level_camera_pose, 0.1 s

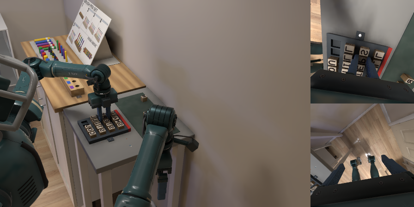R 31 668 613, 0 100 0, 14 0 -99, 110. L -186 807 1073, 1 100 0, 87 -1 49, 23. Base. Camera 837, 2 56 83, 100 -3 0
R508667403500600500514500401110 L453702518501600500587499549023 B500500500

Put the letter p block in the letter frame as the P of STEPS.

L453702518501600500587499549038
